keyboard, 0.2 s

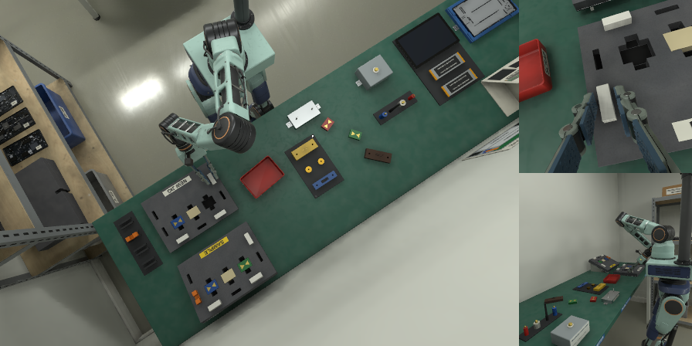R -202 1248 130, 37 74 -57, -84 0 -54, 28. Base. Camera 2123, 0 99 12, 100 0 0

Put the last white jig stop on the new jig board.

> d1 z2
